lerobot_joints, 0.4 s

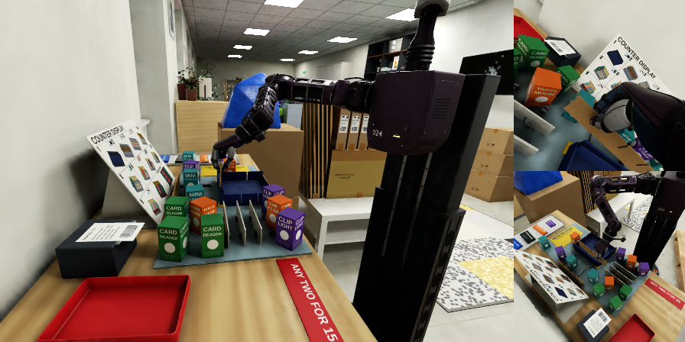R joints 101 56 -121 113 36 -62 95, 548 -240 152, 17 -4 -98, 95 -26 17, 0, tips 13 33 104, 20 45 105, 6 44 106, -8 33 49, -18 33 44. Torso joints 756. Base. Camera 781 471 386, -43 -85 -30, -90 44 4
{"j1.pos": 101.2, "j2.pos": 55.6, "j3.pos": -120.6, "j4.pos": 113.0, "j5.pos": 35.6, "j6.pos": -61.9, "j7.pos": 95.0, "grip.pos": 0, "thumb_x.pos": 13.2, "thumb_y.pos": 33.2, "thumb_z.pos": 104.3, "index_x.pos": 20.1, "index_y.pos": 44.9, "index_z.pos": 104.9, "middle_x.pos": 6.4, "middle_y.pos": 43.8, "middle_z.pos": 106.0, "ring_x.pos": -8.0, "ring_y.pos": 33.5, "ring_z.pos": 48.9, "little_x.pos": -17.7, "little_y.pos": 33.4, "little_z.pos": 44.0, "t1.pos": 755.8, "forward.pos": 0.0, "left.pos": 0.0, "turn_left.pos": 0.0}

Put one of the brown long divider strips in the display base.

{"j1.pos": 101.6, "j2.pos": 71.2, "j3.pos": -121.9, "j4.pos": 124.5, "j5.pos": 35.7, "j6.pos": -61.3, "j7.pos": 88.0, "grip.pos": 0, "thumb_x.pos": 13.9, "thumb_y.pos": 44.1, "thumb_z.pos": 100.2, "index_x.pos": 18.9, "index_y.pos": 40.5, "index_z.pos": 103.1, "middle_x.pos": 5.2, "middle_y.pos": 37.2, "middle_z.pos": 102.8, "ring_x.pos": -8.0, "ring_y.pos": 34.5, "ring_z.pos": 47.7, "little_x.pos": -17.6, "little_y.pos": 34.2, "little_z.pos": 43.1, "t1.pos": 757.9, "forward.pos": -0.1, "left.pos": -0.1, "turn_left.pos": 0.0}
